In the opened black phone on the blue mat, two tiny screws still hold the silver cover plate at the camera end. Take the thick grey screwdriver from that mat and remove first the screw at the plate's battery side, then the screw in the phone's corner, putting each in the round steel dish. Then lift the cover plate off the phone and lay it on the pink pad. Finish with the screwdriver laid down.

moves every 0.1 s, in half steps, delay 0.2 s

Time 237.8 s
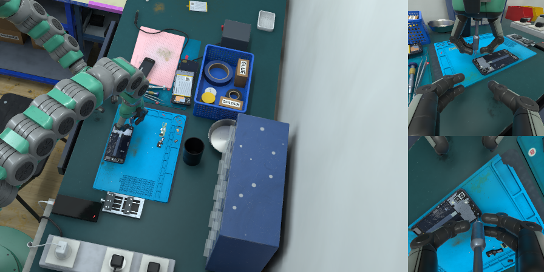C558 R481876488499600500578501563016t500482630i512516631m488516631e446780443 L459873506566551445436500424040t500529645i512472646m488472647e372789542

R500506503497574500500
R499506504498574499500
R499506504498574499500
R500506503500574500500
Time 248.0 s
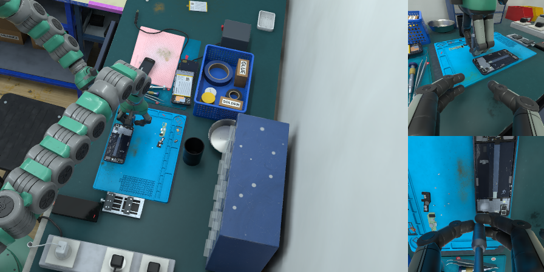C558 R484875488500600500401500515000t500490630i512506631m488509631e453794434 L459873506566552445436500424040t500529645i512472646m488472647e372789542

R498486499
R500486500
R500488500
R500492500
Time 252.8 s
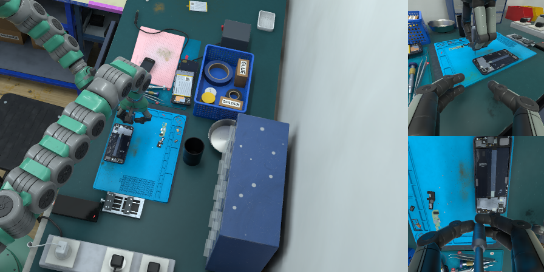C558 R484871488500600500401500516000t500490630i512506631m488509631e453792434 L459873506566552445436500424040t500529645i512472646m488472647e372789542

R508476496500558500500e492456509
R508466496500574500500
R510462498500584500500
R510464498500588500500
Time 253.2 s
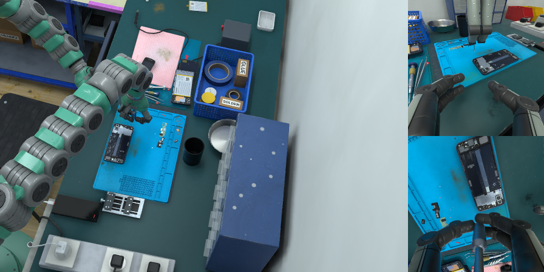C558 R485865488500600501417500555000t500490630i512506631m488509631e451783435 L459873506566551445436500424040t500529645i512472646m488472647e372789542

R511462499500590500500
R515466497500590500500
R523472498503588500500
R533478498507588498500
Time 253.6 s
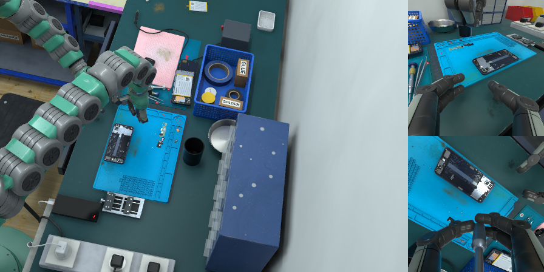C558 R488858487500600501468499595000t500490630i512506631m488509631e450775437 L459873506566551445436500424040t500529645i512472646m488472647e372789542

R538484498513588497500
R541488498514588496500
R544488497514588496500
R544488497517590496500
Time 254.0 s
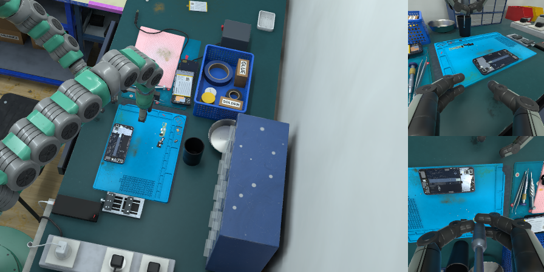C558 R494854487503600507525492597000t500490630i512506631m488509631e451772436 L459873506566551445436500424040t500529645i512472646m488472647e372789542

R544488497517590496500
R547486500515588494500
R547488500517588496500
R551492501524586499500
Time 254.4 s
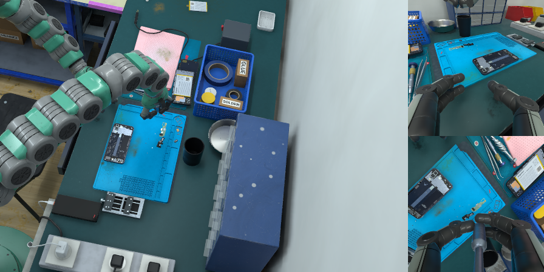C558 R505852487514598513583481553000t500490630i512506631m488509631e452769434 L459873506566551445436500424040t500529645i512472646m488472647e372789542

R556496502533582501500
R561502499540580502500
R564504498546578501500
R565508497547576503500
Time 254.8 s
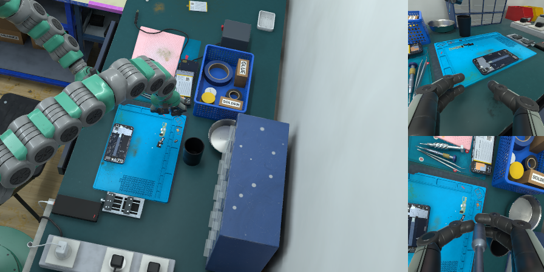C558 R516851487522595521598478498000t500490630i512506631m488509631e454769432 L459873506566551445436500424040t500529645i512472646m488472647e372789542

R567508498549576504500
R562510500550576502500
R564512498548576501500
R562514500546572501500
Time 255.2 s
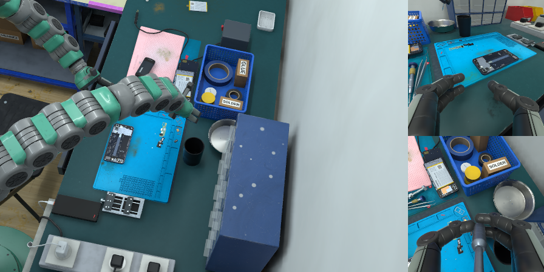C558 R532852487538585538576495435000t500490630i512506631m488509631e459771424 L459873506566551445436500424040t500529645i512472646m488472647e372789542

R560520500543568502500
R561530501530548501500
R567542501514522499500
R567546498
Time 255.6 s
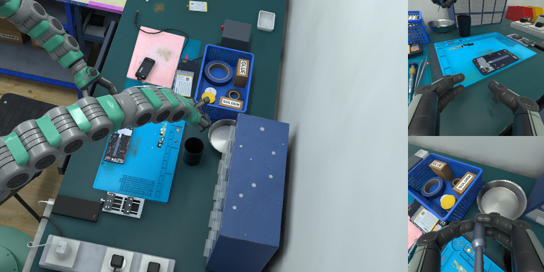C558 R545856487554575539538520410000t500490630i512506631m488509631e461779425 L459873506566552445436500423040t500529645i512472646m488472647e372789542

R559548497
R545538499
R531528500
R517512501
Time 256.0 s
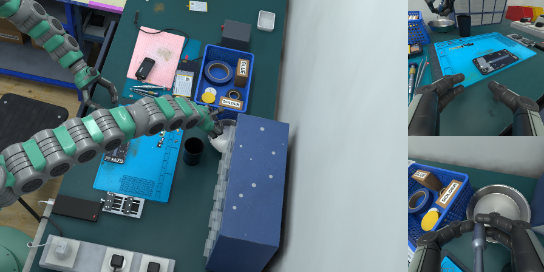C558 R557864487555574539536521409000t500490630i512506631m488509631e468791427 L459873506566552445436500423040t500529645i512472646m488472647e372789542

hold
hold
hold
hold
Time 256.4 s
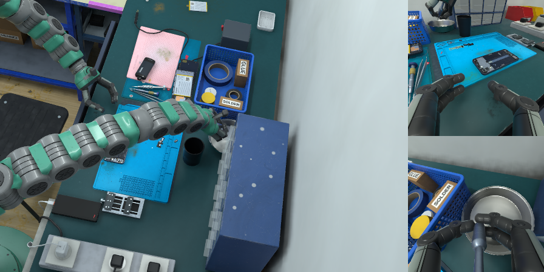C558 R560867487556573539536521409000t500490630i512506631m488509631e470798427 L459873506566552445436500424040t500529645i512472646m488472647e372789542

hold
hold
hold
hold
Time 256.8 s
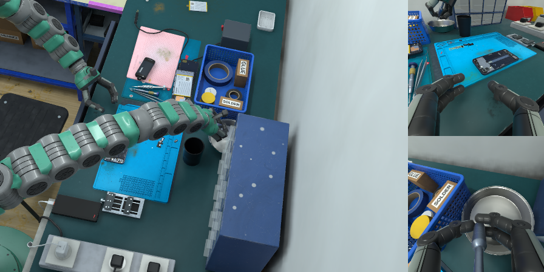C558 R560867487556573539536521409000t500490630i512506631m488509631e470798427 L459873506566552445436500424040t500529645i512472646m488472647e372789542

hold
hold
hold
hold
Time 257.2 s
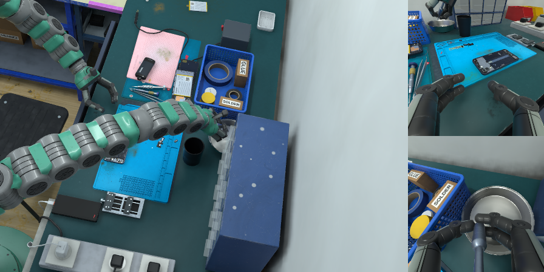C558 R560867487556573539536521409000t500490630i512506631m488509631e470798427 L459873506566552445436500424040t500529645i512472646m488472647e372789542

hold
hold
R503510500497500503500
R504520501498500506500
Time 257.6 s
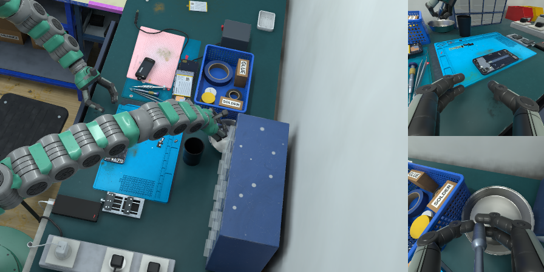C558 R560867487556573539536521409000t500490630i512506631m488509631e470798427 L459873506566552445436500424040t500529645i512472646m488472647e372789542

R506528502498500506500
R507528504496500505500
R503530500496500505500
R503518500
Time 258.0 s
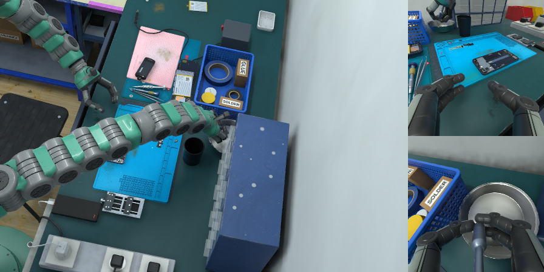C558 R561872487552577537535520409000t500490630i512506631m488509631e472806428 L459873506566552445436500424040t500529645i512472646m488472647e372789542

R500510500
R499508502
R500506500
R500506500
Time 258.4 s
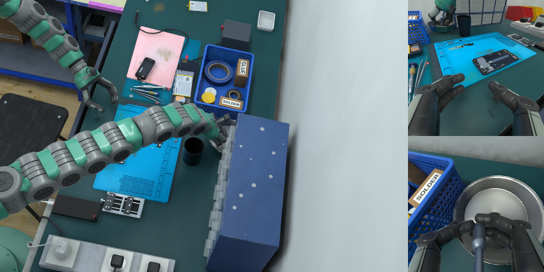C558 R561876488552577536535520408000t500490630i512506631m488509631e473809428 L459873506566552445436500424040t500529645i512472646m488472647e372789542

hold
hold
hold
hold
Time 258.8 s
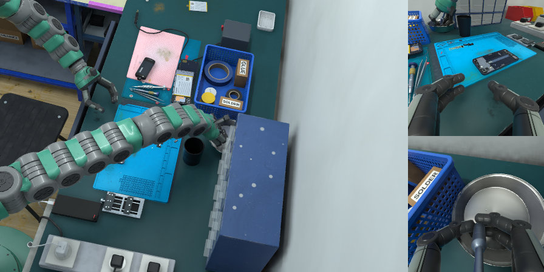C558 R561876488552577537535520408000t500490630i512506631m488509631e473809428 L459873506566552445436500424040t500529645i512472646m488472647e372789542

hold
hold
R498500499
R497500497
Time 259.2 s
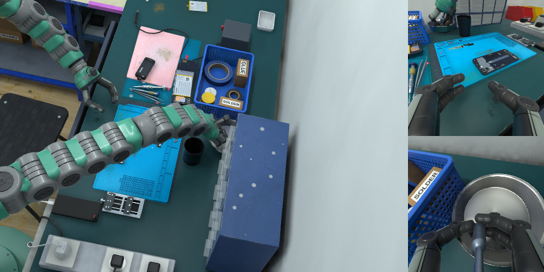C558 R561876488552577537535520408000t500490630i512506631m488509631e473809428 L459873506566552445436500424040t500529645i512472646m488472647e372789542

R495500496
R495500496
R497496497
R497492497
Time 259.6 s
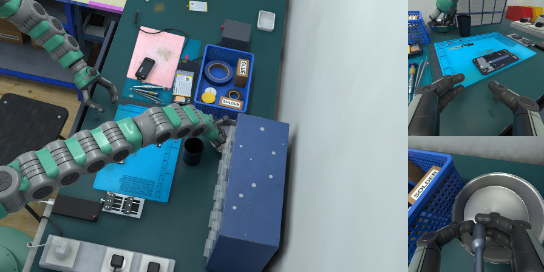C558 R560876487552577537535520409000t500490630i512506631m488509631e472807428 L459873506566551445436500424040t500529645i512472646m488472647e372789542

R494490495
R488486493
R482480488499500502500
R479470485
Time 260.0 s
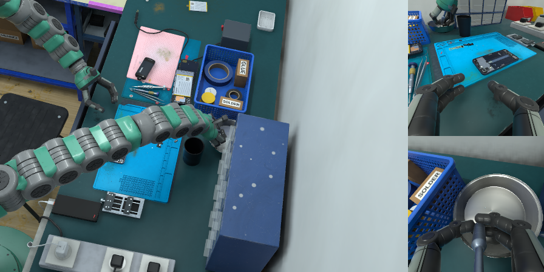C558 R559875486552577537535520409000t500490630i512506631m488509631e472805428 L459873506566551445436500424040t500529645i512472646m488472647e372789542

R477466484
R476470485
R481474489
R486482491
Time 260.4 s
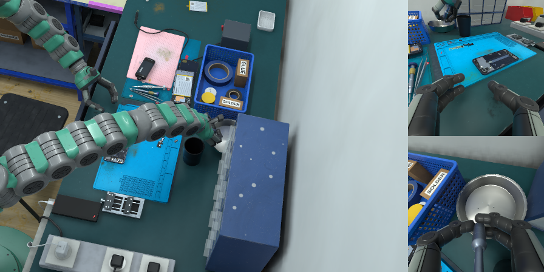C558 R555869483552577537535520408000t500490630i512506631m488509631e469794425 L459873506566551445435500424040t500529645i512472646m488472647e372789542

hold
R498496499
hold
hold
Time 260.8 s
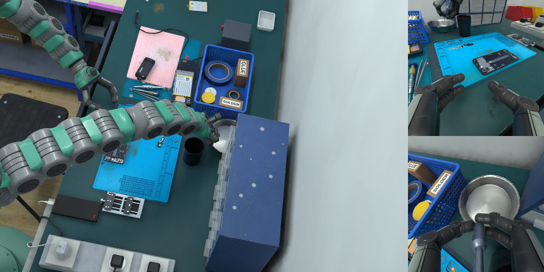C558 R552866481552577536535520408000t500490630i512506631m488509631e467788423 L459873506566551445436500424040t500529645i512472646m488472647e372789542

hold
Lt500502501i500498501m500498501
Lt500513504i500487503m500487503
Lt500530504i500475503m500470503
Lt500536501i500462500m500465500
Lt500530497i500466497m500468497
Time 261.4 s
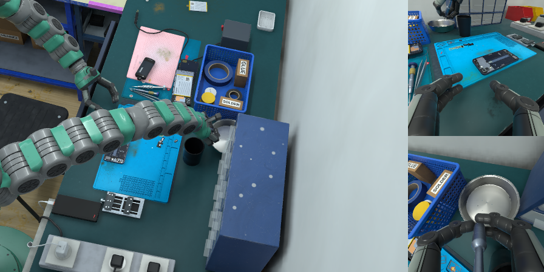C558 R552865481552577536535520408000t500490630i512506631m488509631e467788424 L459873506566552445436500424055t500537648i512465649m488464649e372789542

Lt500517496m500480496
Lt500511497
hold
Lt500502499
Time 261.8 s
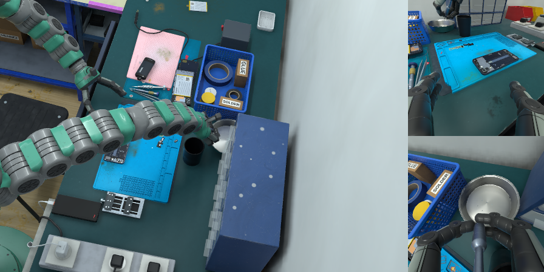C558 R552865481552577536535520408000t500490630i512506631m488509631e467788424 L459873506566552445436500424126t500572647i512428647m488428647e372789542

R494496501 L501498498503502503500t500493500i500505500m500506500
R484488500499498502500 L501496498509506505500t500487500i500511500m500512500
R467474499496494502500 L503490497516512508500t500489500i500511500m500512500
R450460500494490501500 L505486494525520513500t500491499i500510499m500511499
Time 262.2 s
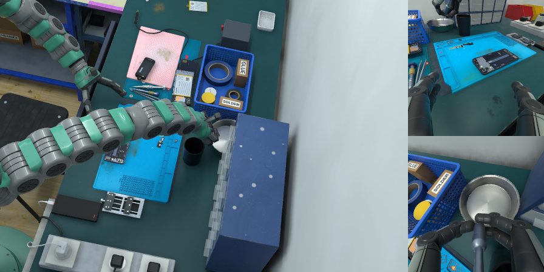C558 R551865481552577536535520408000t500490630i512506631m488509631e467787424 L459873506564553445435501424124t500571646i512430647m488430647e372788542

R439452499493488502500 L509482492533526517500t500493500i500511500m500511500
R433454494492488504500 L509480492537528521500t500494500i500511500m500512500
R432462485491484505500 L509480489539530522500t500494500i500512500m500512500
R431478477488478505500 L507480488540530520500t500494500i500511500m500512500
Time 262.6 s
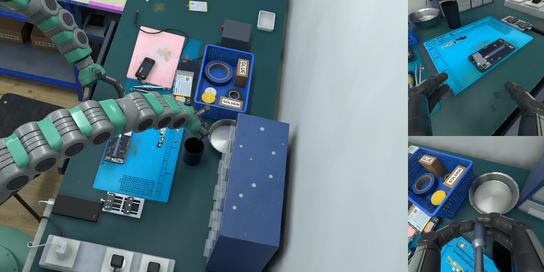C558 R538855481549579537543516411000t500490630i512506631m488509631e459772421 L460869505547573450421508439094t500558646i512446647m488448647e388769533

R432490469485474506500 L509480489540530520500t500493500i500511500m500512500
R429504460485472506500 L510480490540530520500t500492500i500512500m500512500
R430510455485472506500 L510480490540530520500t500491500i500512500m500512500
R427516453484472507500 L509480489540530520500t500491500i500512500m500512500
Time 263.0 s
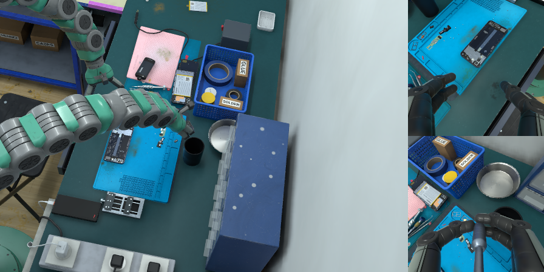C558 R523852475541583538558509419000t500490630i512506631m488509631e453761415 L461866503525591466408510461072t500550646i512460647m488462647e406754512

R432512454483472504500 L509484486539530522500t500491500i500512500m500512500
R432516454483472504500 L509486486541528523500t500490500i500511500m500505500
R444512461488476505500 L510490485533534517500t500488500i500506500m500505500
R459508471491482505500 L512494482519542508500t500488500i500504500
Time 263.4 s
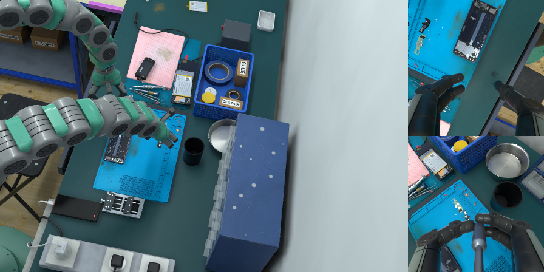C558 R510855466533588536571502430000t500490630i512506631m488509631e449757409 L462862501507599487402505482050t500540646i512472647m488474647e416748494

R477504484493488505500 L514500480509548502500t500495500m500501500
L515504479504552501500t500496499i500504499m500504499
L515506476502554501500t500497500i500500499m500501500
L516506474500554500500t500497499i500501499m500501499
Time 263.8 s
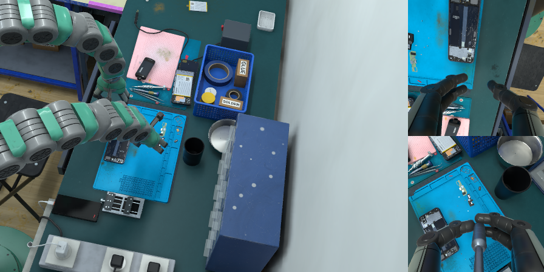C558 R502857461526590534579500438000t500490630i512506631m488509631e447754404 L465861498500600500401500514034t500529646i512478647m488477647e423748479

L516506474498554499500t500492498i500504499m500504499
L516506474500552500500t500499499i500499500m500499500
L516506477500552500500t500496499i500502500m500502500
L516504477500554500500t500501501i500497501m500497501
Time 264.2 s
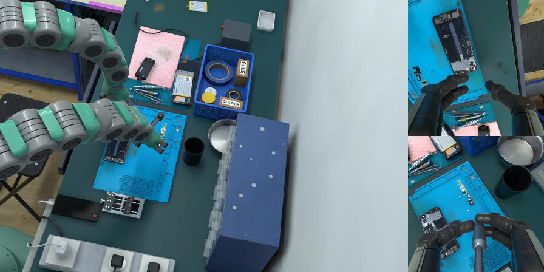C558 R502857461526590534579501438000t500490630i512506631m488509631e447754404 L468863493500600500414500552026t500523644i512480646m488480646e425749477

L515506479500554500500m500498501
L514508480500552500500
L511512483498552499500
L507518488498554499500
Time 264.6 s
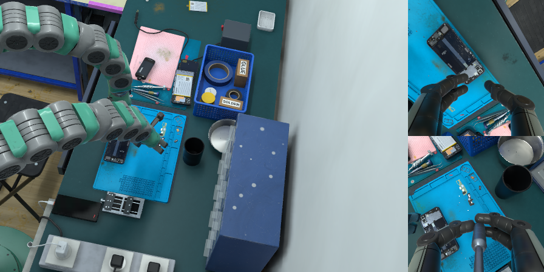C558 R502857461526591534579501438000t500490630i512506631m488509631e448754404 L472864488500600501441499581028t500523645i512478646m488478647e428750475

L504524495500554500500
L501528498500554500500
L500528500500552500500
L500526500500548500500
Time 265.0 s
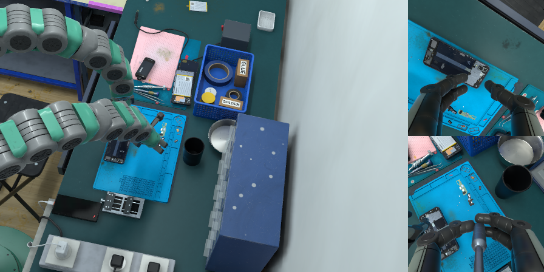C558 R502857461526591534579501438000t500490630i512506631m488509631e448754404 L473868486500600500478500597029t500524645i512478647m488478647e429753476

L500522500500540500500
L500516500501528498500
L500510500501516498500
hold
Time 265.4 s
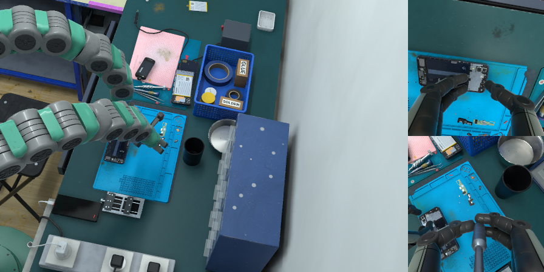C558 R502857461526591534579501438000t500490630i512506631m488509631e448754404 L473874486500600500512500599029t500524645i512478647m488478647e431757478

hold
L500498500500500500500
hold
hold
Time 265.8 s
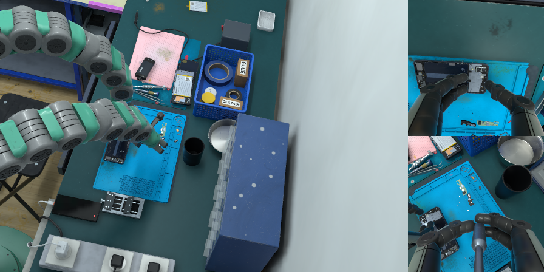C558 R502857461526591534579501438000t500490630i512506631m488509631e448754404 L473874486500600500515500599029t500524645i512478647m488478647e431757478

hold
L500510500
L500520500
L502522501497500500500
L502516501
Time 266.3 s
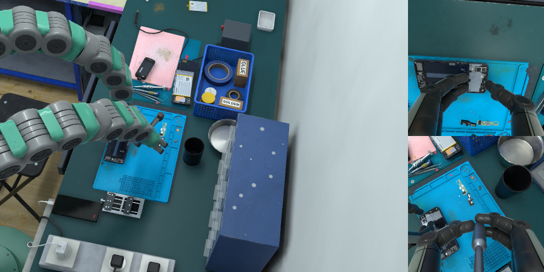C558 R502857461526591534579501438000t500490630i512506631m488509631e448754404 L473875486500600500515500599029t500524645i512478647m488478647e431758478

L500508500
hold
L500500500
hold
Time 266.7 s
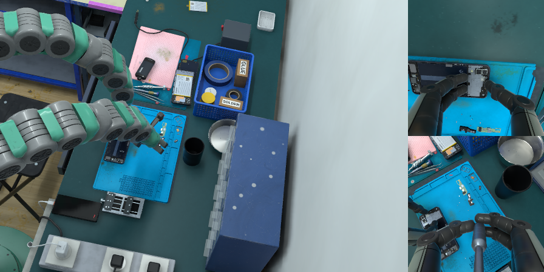C558 R502857461526591534579501438000t500490630i512506631m488509631e448754404 L473878486500600499515501599029t500524645i512478647m488478647e433761479

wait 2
L500502500
hold
L500502500
L500502500
hold
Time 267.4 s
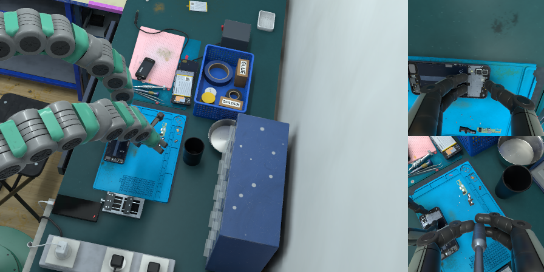C558 R502857461526591534579501438000t500490630i512506631m488509631e448754404 L473879486500600499515501599029t500524645i512478647m488478647e433761479

L500502500
Lt500498500i500503500m500503500
Lt500496500i500505500m500505500
Lt500501500
Lt500501500i500505500m500506500
Lt500501500i500505500m500505500
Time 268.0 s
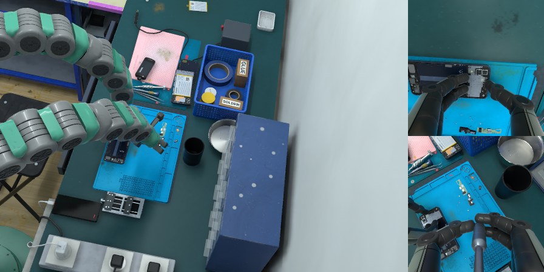C558 R502857461526591534579501438000t500490630i512506631m488509631e448754404 L473879486500600499515501599025t500523646i512481647m488480647e433761479

Li500505500m500505500
Li500505500m500505500
Lt500499500i500501500m500501500
Lt500495499i500503499m500503499
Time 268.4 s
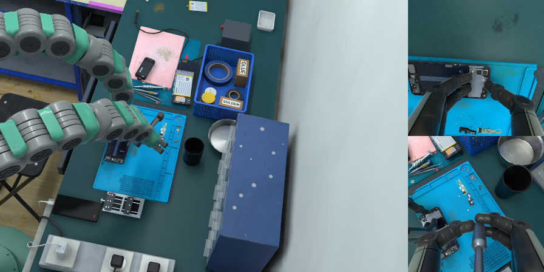C558 R502857461526591534579501438000t500490630i512506631m488509631e448754404 L473879486500600499515501599021t500524645i512486647m488486647e433761479

Lt500493498i500505498m500505498
hold
hold
hold
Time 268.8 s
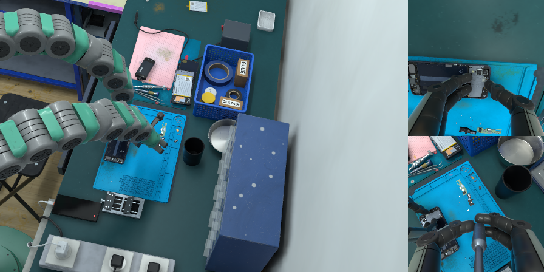C558 R502857461526591534579501438000t500490630i512506631m488509631e448754404 L473879486500600499515501599021t500524645i512486647m488485647e433761479

hold
hold
hold
hold
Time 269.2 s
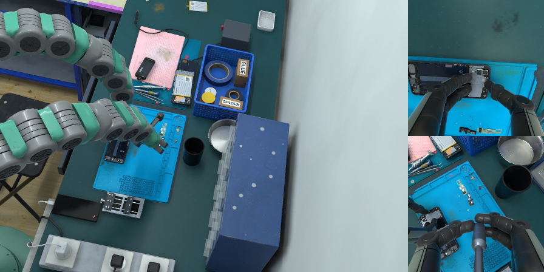C558 R502857461526591534579501438000t500490630i512506631m488509631e448754404 L473879486500600499515501599021t500524645i512486647m488485647e433761479

hold
hold
hold
hold
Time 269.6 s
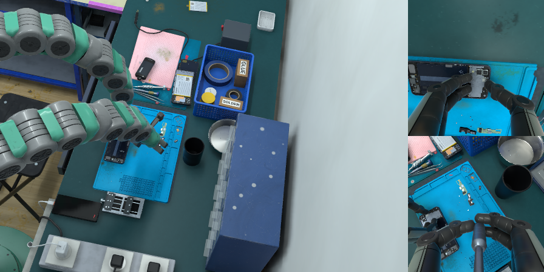C558 R502857461526591534579501438000t500490630i512506631m488509631e448754404 L473879486500600499515501599021t500524645i512486647m488485647e433761479

hold
hold
hold
hold
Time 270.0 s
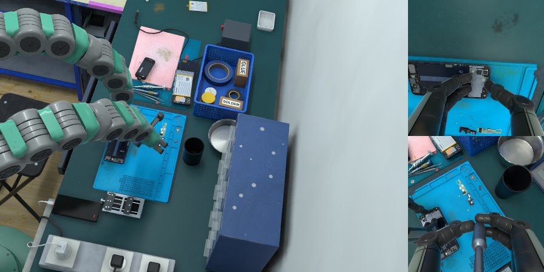C558 R502857461526591534579501438000t500490630i512506631m488509631e448754404 L473879486500600499515501599021t500524645i512486647m488485647e433761479

hold
hold
hold
hold
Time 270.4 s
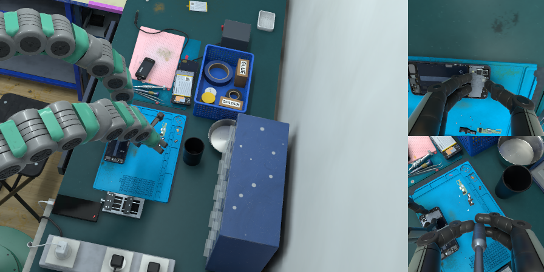C558 R502857461526591534579501438000t500490630i512506631m488509631e448754404 L473879486500600499515501599021t500524645i512486647m488485647e433761479

hold
hold
hold
hold
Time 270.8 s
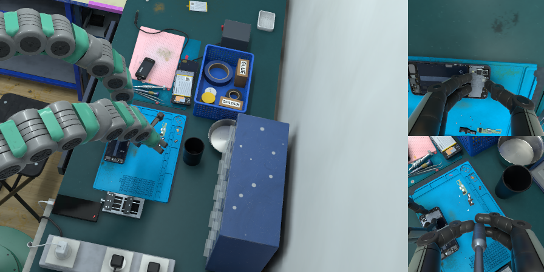C558 R502857461526591534579501438000t500490630i512506631m488509631e448754404 L473879486500600499515501599021t500524645i512486647m488485647e433761479

hold
hold
hold
hold
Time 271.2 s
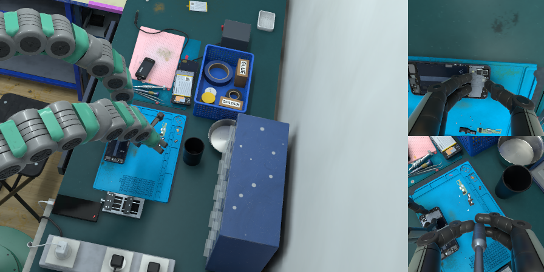C558 R502857461526591534579501438000t500490630i512506631m488509631e448754404 L473879486500600499515501599021t500524645i512486647m488485647e433761479

hold
hold
hold
hold
